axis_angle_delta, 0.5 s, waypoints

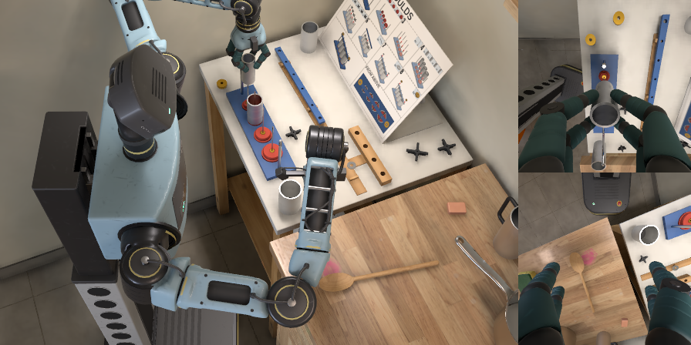R 411 -17 251, 0 0 -100, 0 100 0, 112, tips 19 -66 131, 19 66 131, -19 66 131, -19 -66 131. L 266 426 204, 0 0 -100, 93 36 0, 13, tips 19 15 131, 19 -15 130, -19 -14 130, -19 15 130. Base. Camera 271 -752 1550, 1 53 -85, 100 -1 0

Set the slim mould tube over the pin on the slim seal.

right position: 0.0 0.0 0.0; rotation: 0.56 -0.83 -0.05 0.1
left position: -0.1 0.0 -9.0; rotation: -0.24 -0.96 -0.15 0.3; gripper: 0.0; thumb: 0.0 -0.3 -0.1; index: 0.0 0.7 -0.2; middle: 0.0 0.5 -0.2; ring: 0.0 -0.7 -0.2
base: 0.0 0.0 0.0
